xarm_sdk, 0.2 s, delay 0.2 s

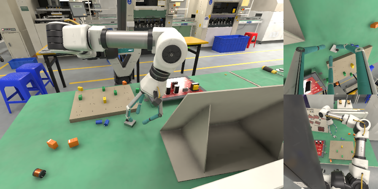R 651 -60 29, -23 -25 -94, -66 -66 35, 44, tips 0 -29 200, 25 14 199, -25 14 199. Base. Camera 1062 -176 398, -81 26 -53, 30 95 0
arm.set_servo_cartesian([651.2, -60.1, 29.3, 159.7, -0.8, -44.7])
arm.set_gripper_position(215)
arm.move_thumb(0.0, -28.6, 199.7)
arm.move_index(24.7, 14.3, 199.5)
arm.move_middle(-24.7, 14.3, 199.3)
base.move(0.0, 0.0, 0.0)

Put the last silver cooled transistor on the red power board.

arm.set_servo_cartesian([651.0, -60.5, 27.3, 159.7, -0.6, -44.7])
arm.set_gripper_position(200)
arm.move_thumb(0.0, -19.6, 200.7)
arm.move_index(24.7, 14.4, 199.4)
arm.move_middle(-24.7, 14.4, 199.3)
base.move(0.0, -0.1, 0.0)
